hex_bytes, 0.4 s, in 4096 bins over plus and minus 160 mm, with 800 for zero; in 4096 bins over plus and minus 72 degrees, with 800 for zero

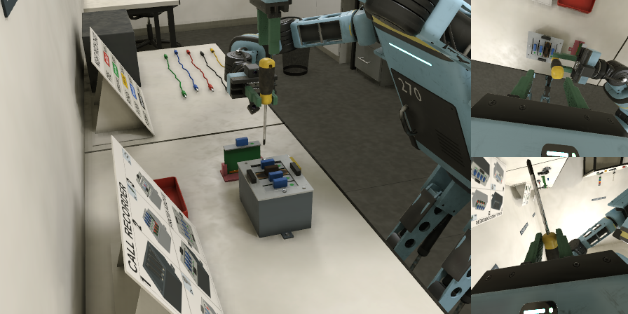R 51 430 1051, 29 4 -96, 96 4 29, 26. L 58 298 1033, 0 100 0, -25 0 97, 60. Base. Camera 702, -2 48 88, 100 4 0

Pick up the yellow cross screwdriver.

7E381E87382F7D0830FFF7F783D813800800800750800800800
